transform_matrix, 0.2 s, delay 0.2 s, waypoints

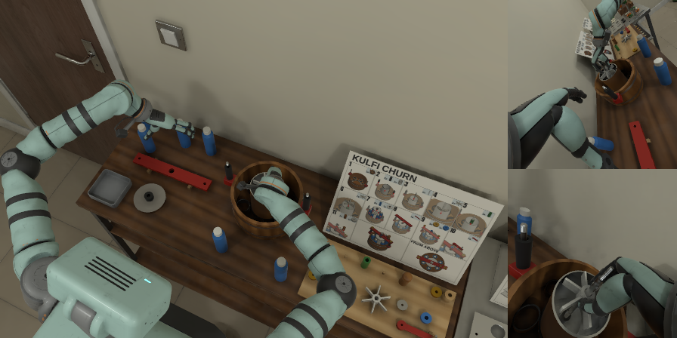R 600 -37 162, 0 27 -96, 100 1 1, 11, tips 13 22 104, 13 53 105, 5 38 53. L 557 246 294, 0 0 -100, -48 88 0, 81, tips 13 26 94, 18 -105 94, 4 -105 95. Base. Camera 24 -319 1352, 44 25 -86, 43 -90 -4
right matrix: -0.013 1.000 0.002 0.600 0.963 0.012 0.268 -0.037 0.268 0.005 -0.963 0.162; gripper: 0.011; thumb: 0.013 0.022 0.104; index: 0.013 0.053 0.105; middle: 0.005 0.038 0.053
left matrix: -0.878 -0.478 0.001 0.557 -0.478 0.878 0.002 0.246 -0.001 0.001 -1.000 0.294; gripper: 0.081; thumb: 0.013 0.026 0.094; index: 0.018 -0.105 0.094; middle: 0.004 -0.105 0.095
base: 0.000 0.000 0.000

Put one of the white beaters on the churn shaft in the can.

right matrix: -0.008 1.000 -0.008 0.600 0.963 0.010 0.271 -0.036 0.271 -0.005 -0.963 0.108; gripper: 0.000; thumb: 0.014 0.033 0.102; index: 0.015 0.042 0.102; middle: 0.005 0.037 0.054
left matrix: -0.878 -0.478 0.001 0.557 -0.478 0.878 0.002 0.245 -0.002 0.002 -1.000 0.294; thumb: 0.012 0.026 0.094; index: 0.018 -0.106 0.093
